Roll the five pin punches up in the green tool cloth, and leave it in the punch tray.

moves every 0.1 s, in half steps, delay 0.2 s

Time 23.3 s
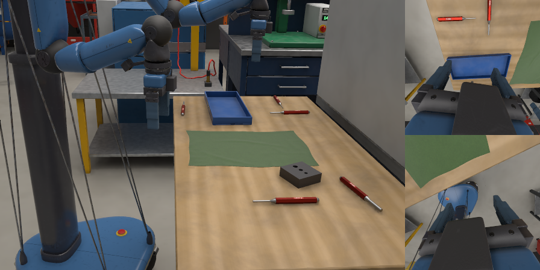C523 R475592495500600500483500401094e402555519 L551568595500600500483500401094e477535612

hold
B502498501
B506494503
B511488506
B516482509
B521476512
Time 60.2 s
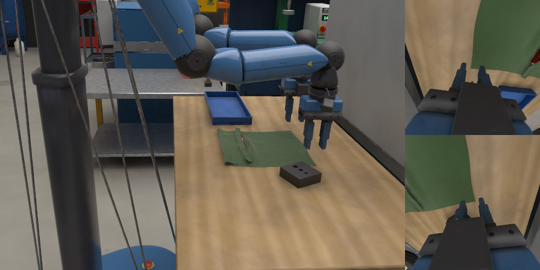C523 R578603485500600500600500505030e499544473 L575603533500600500400500494030e499541559

hold
hold
R502500500
R500500500
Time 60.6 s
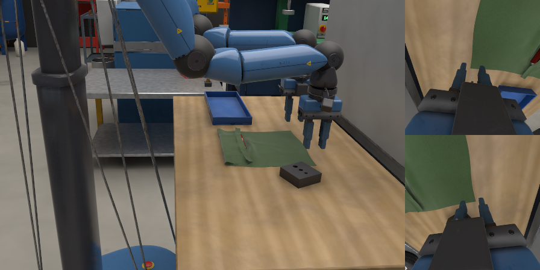C523 R578603485500600500600500505030e498544473 L575603533500600500400500494030e499541559

hold
hold
hold
R494516501 L491516503
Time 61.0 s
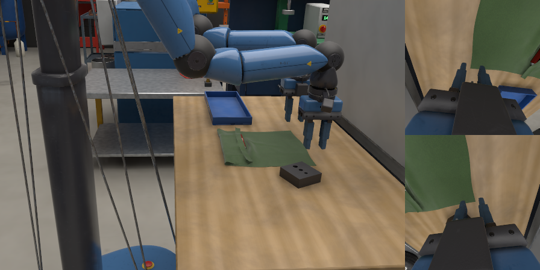C523 R578603485500600500600500505030e498544473 L575603533500600500400500494030e499541559

R489534502 L485534506
R489544502 L485544506
R492542501 L487542506500502500500
R494532499 L493532503
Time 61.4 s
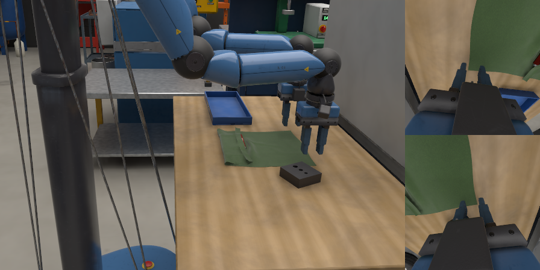C523 R576608485500600500600500505030e498544473 L573608534500600500400500494030e498542560

R498520500498500500470 L498520500500500500470
R498510500 L498510500
R494504501 L494502499
R490504500 L490502500
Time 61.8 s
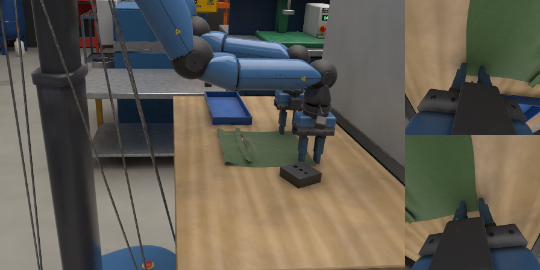C523 R575614485500600499600500505030e497544473 L572614534500600500400500495030e497542560

R490504498 L488504500
R488504498 L490504500
R488504498 L492502501
L494502499
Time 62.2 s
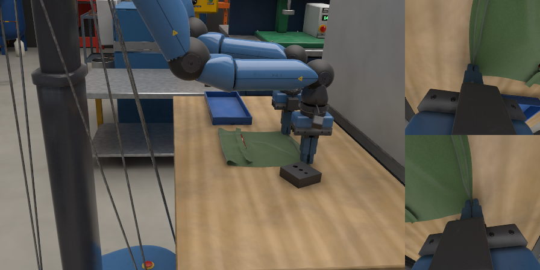C523 R574614485500600499600500505006e496545473 L570614534500600500400500495002e495543560

hold
hold
hold
R490486498 L492482501
R482468499 L484460501
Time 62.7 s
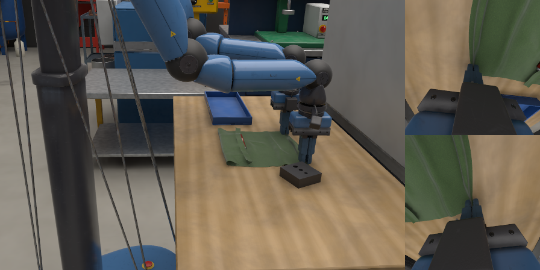C523 R573614485501600499600499505006e494546473 L569614534500600500400500495002e494544561

R470452499 L468444499
R456442497 L450436497
R438448497 L427446498
R423458497 L411460497
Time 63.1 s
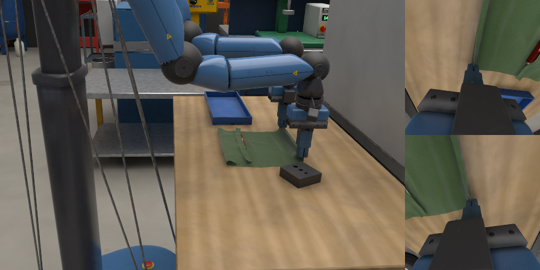C523 R569608485500600499600500505002e490548472 L565606534500600500400500495002e490546562

R417466496 L405470496
R416472496 L404476494
R414480493 L405484496
R414486493 L409494497
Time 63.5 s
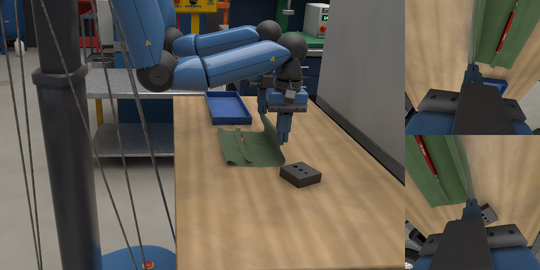C523 R554598484501600499600499505002e476552470 L547597533501600500400501495002e475552565

R416492496 L411502497
R417500496 L411506497
R418504494 L414510495
R420506494 L419518496
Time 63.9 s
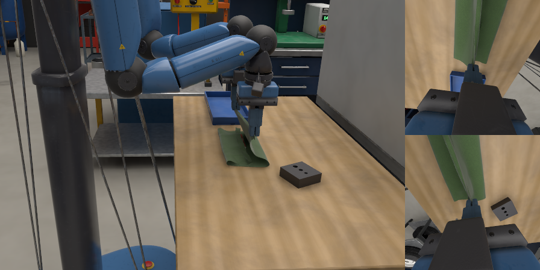C523 R535594483500600499600500505002e459555468 L527595532500600500400500495002e459554571

R426512495 L429528498
R432520494 L441536498
R442528496 L456536498
R450534497 L467532501
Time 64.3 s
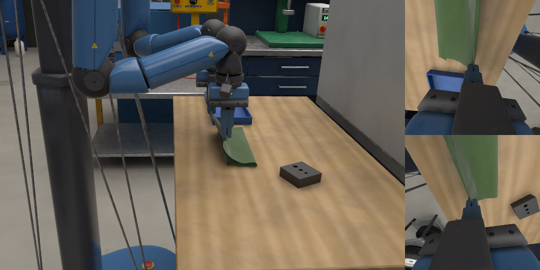C523 R518596482500600499600500505002e442554463 L510598531500600500400500495002e447554580

R462532498 L482518499
R472526497500500500518 L494506499500500500518
R484514497 L500502500
hold
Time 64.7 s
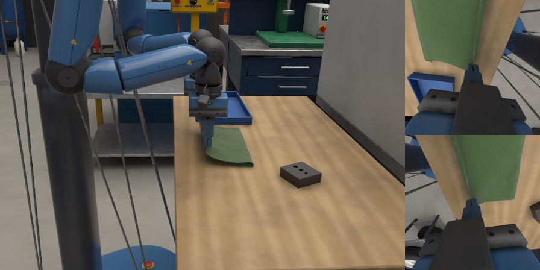C523 R507603482500600499600500505002e430551460 L502604531500600500400500495002e443554584

hold
hold
hold
hold
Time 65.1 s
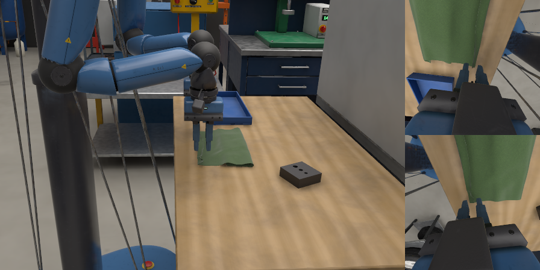C523 R505605481500600499600500505020e428550459 L502605531500600500400500495020e443553585

hold
hold
hold
hold
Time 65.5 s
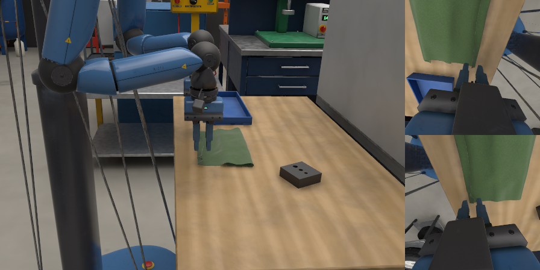C523 R505605481500600499600500505020e428550459 L502605531500600500400500495020e443554585

R506494477500500500530 L517498485500500500540
R515488450 L536496468500500500540
R523484425 L553496452500500500540
R528480407 L567496440500500500540
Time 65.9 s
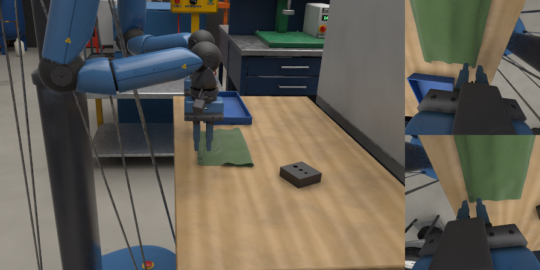C523 R505604479500600499600500505020e428550460 L504604530500600500400500495020e444554583

R529480400 L572494435500500500540
R529480401 L569494439500500500540
R524482421 L555494453500500500540
R515486446 L538496466500500500534
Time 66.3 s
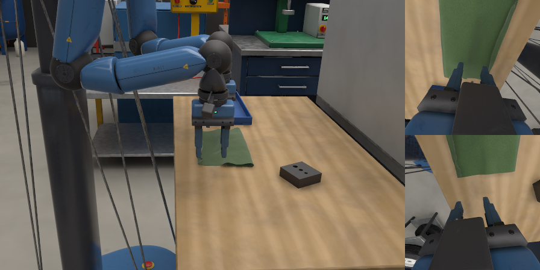C523 R511600460500600500600500505050e432552470 L517604517500600500400500495050e458555571

R507492471 L517498483
L503498496
hold
R498500502500500500500
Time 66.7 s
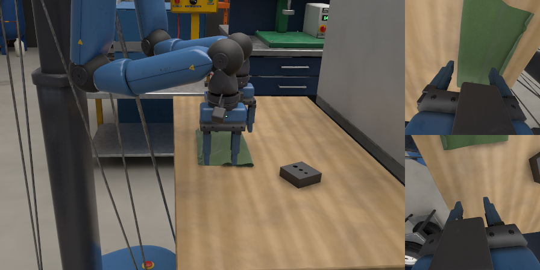C523 R515597447500600500600500505050e440553472 L526603509499600500400499495091e467553563

hold
hold
hold
L504500501 B499500500
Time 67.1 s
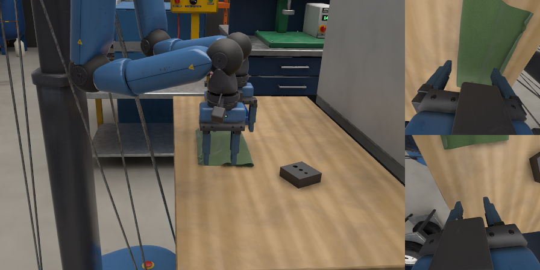C523 R514597447500600500600500505050e440553472 L526603510500600500400500495094e467553563

L506500501 B497499500
L510498502 B495499500
L512498502 B493499501
L516500503 B491498501
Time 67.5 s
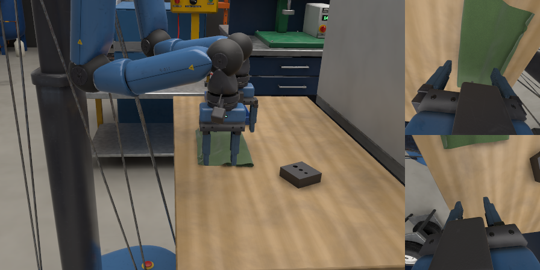C523 R514597447500600500600500505050e439553472 L527603510500600500400500495094e467553562

L520500503 B490497501
L524498504 B488498501
L526498504 B487498501
L528498505 B486497500
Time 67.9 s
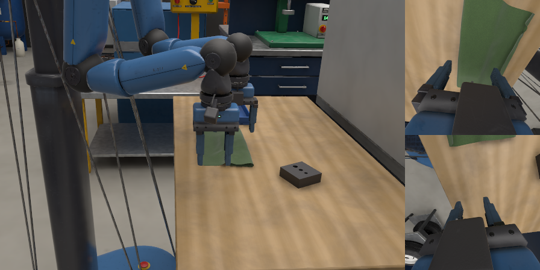C523 R510597447500600500600500505050e436553471 L526603510500600500400500495094e465552560

L530498505 B486496501
L530500505 B485497501
L532500505 B485497501
L530500505 B485497501
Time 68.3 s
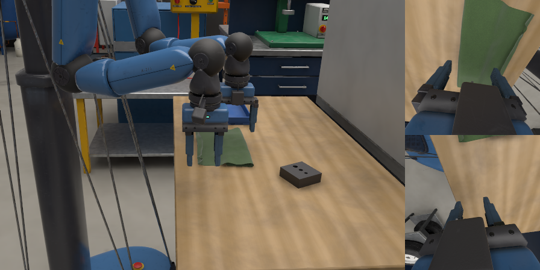C523 R504597445500600500600500505050e430553470 L527603510500600500400500495094e463551557

L529500507 B485497501
L527498507 B486497501
L524498504 B487497501
L524498502 B489498501
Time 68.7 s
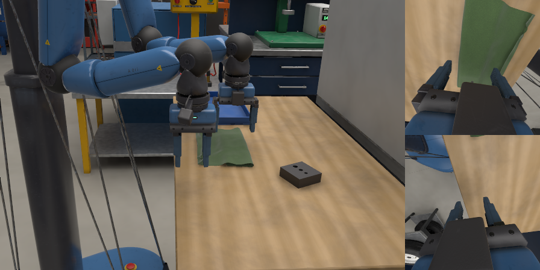C523 R498597444500600500600500506050e423553468 L527603510500600500400500494094e461550554

L522500504500502500500 B490498500
L517500505 B492498500
L514500502 B493498501
L510500502 B495499501
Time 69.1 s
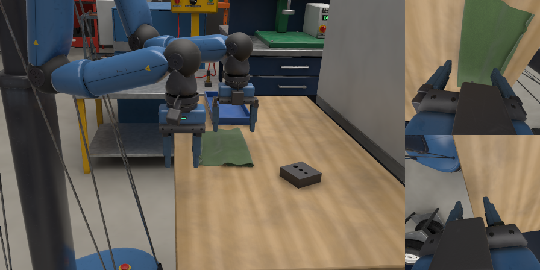C523 R493597443500600500600500506050e418553467 L527603509500600500400500495094e459548552

hold
hold
hold
L500518500
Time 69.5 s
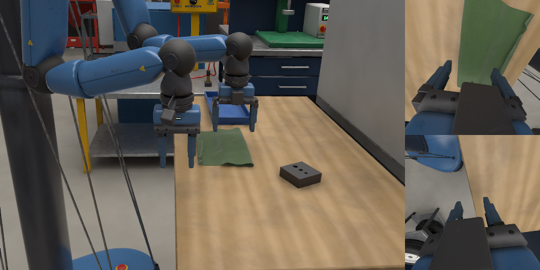C523 R491597443500600500600500506050e416553466 L527603509500600500400500495094e459548551

L496532499
L494534501
L496530501
L498528500
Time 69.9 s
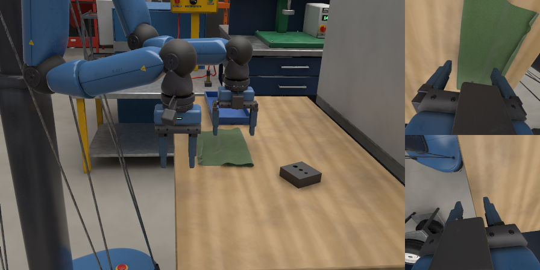C523 R491597443500600500600500506050e416553466 L527606510500600500400500495094e458548551

L498524500
L500514500
hold
hold
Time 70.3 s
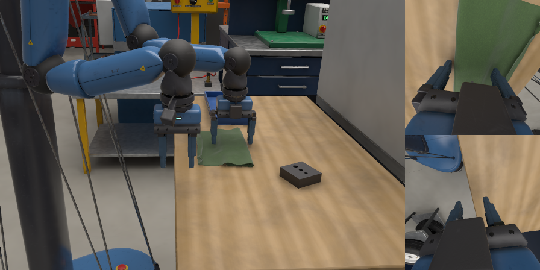C523 R491597443500600500600500506050e416553466 L526613510500600500400500495094e458548551

hold
L500502500
L500504500500502500460
L500502500500502500460
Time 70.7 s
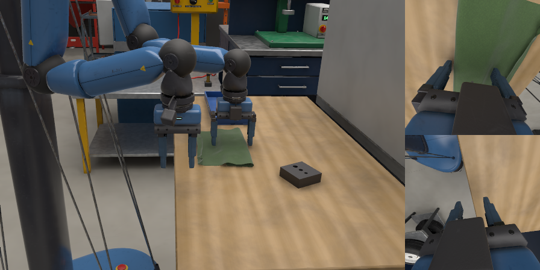C523 R491597443500600500600500506050e416553466 L526613510500600500400500495094e458548551

L500500500500500500460
hold
L498500500500500500490
L498500500500500500490
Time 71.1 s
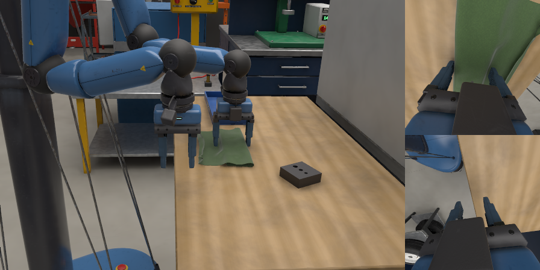C523 R491597443500600500600500506050e416553466 L526614510500600500400500496076e458548551

L500500500500500500490
L500502500500500500490
L500502500500500500490
L500500500500500500490
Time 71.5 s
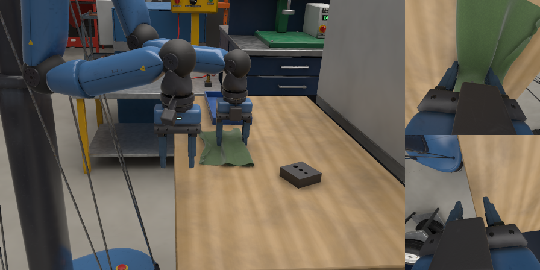C523 R491597443500600500600500506050e416553466 L526614509499600500400499496063e458548551

L500498500500500500490
L500500500500500498490
L500500500500500498490
L500500500500500500490
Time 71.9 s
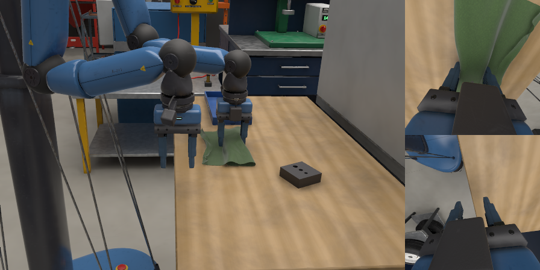C523 R491597443500600500600500506050e416553466 L526614509499600500400499496054e458548551

L500500502500500500490
L500500502500500500490
L500502500500500500490
hold
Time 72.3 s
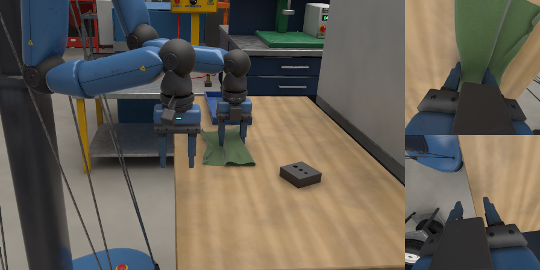C523 R491597443500600500600500506050e416553466 L526614510500600500400500496050e458548551

hold
hold
hold
hold
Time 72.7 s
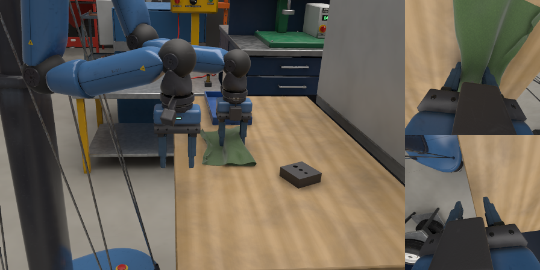C523 R491597443500600500600500506050e416553466 L526614509500600500400500496049e458548551

L500500502
L498498502
L498496502
L500494500
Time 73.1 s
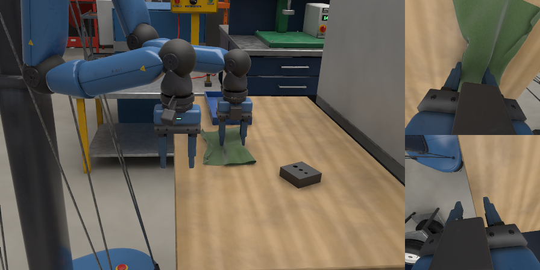C523 R491597443500600500600500506050e416553466 L526613509500600500400500496049e458548551

L500494500
hold
L500496500
hold
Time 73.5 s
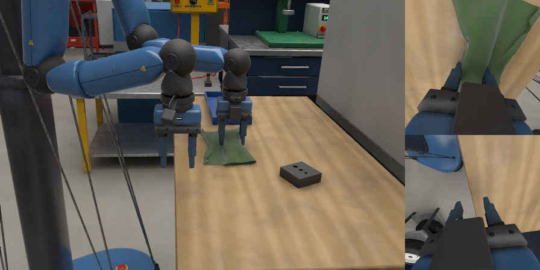C523 R491597443500600500600500506050e416553466 L526613510500600500400500496049e458548551

L498502502500500500490
L500502500500500500490
L500502500500500502490
L500500500500500502490
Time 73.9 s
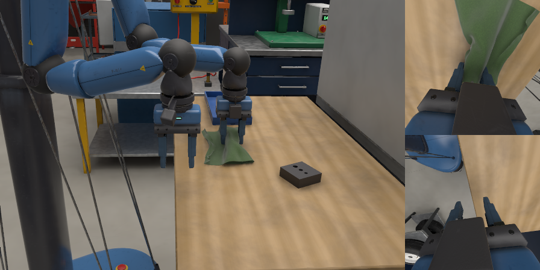C523 R491597443500600500600500506050e416553466 L526612510500600500400500496040e458548551

L498502502500500500490
L498502502500500500490
L498500500500500500490
L498502500500500502490
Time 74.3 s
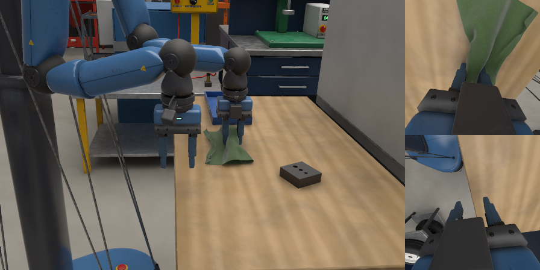C523 R491597443500600500600500506050e416553466 L526612510500600500400500496029e458548551

L498502502500500502490
L498502502500500500490
hold
hold
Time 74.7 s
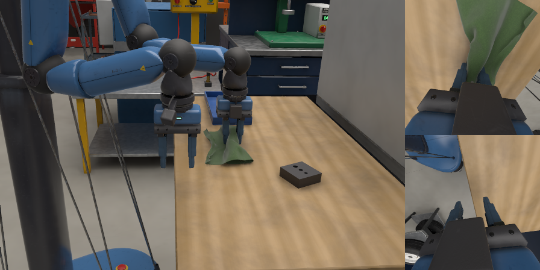C523 R491597443500600500600500506050e416553466 L526612510500600500400500496028e458548551

hold
L498502500501500492500
L498504500501500482500
L498504500501500472500
L498502502502500466500
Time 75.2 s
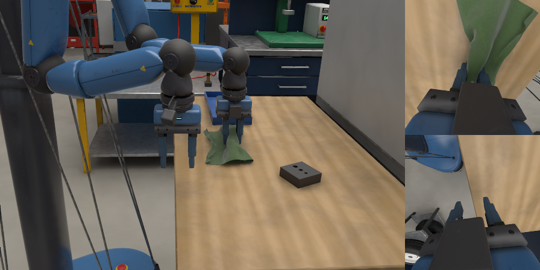C523 R491597443500600500600500506050e416553466 L526612510503600500400503496028e456549552

L498498502502500464500
L500496500502500464500
L500494500500500462500
L498492500500500462500
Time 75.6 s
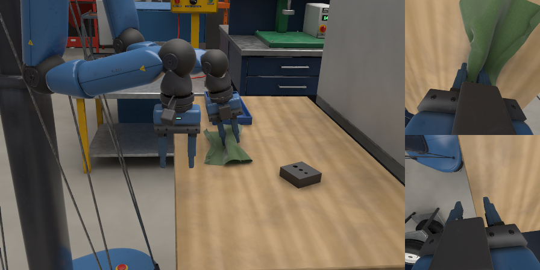C523 R491597443500600500600500506050e416553466 L525612510527596501404527496027e445552557

L496494499502500462490
L498490498502500462490
L498490500500500465490
L496492499499500467490
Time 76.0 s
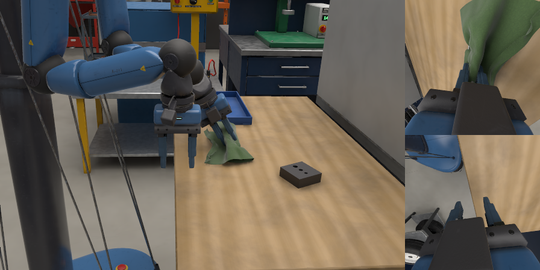C523 R491597443500600500600500506050e416553466 L525611510554584503416554496020e435554563

L494494499501500472500
L494494499502502478500
L498494500500502488500
L498494500501500496500
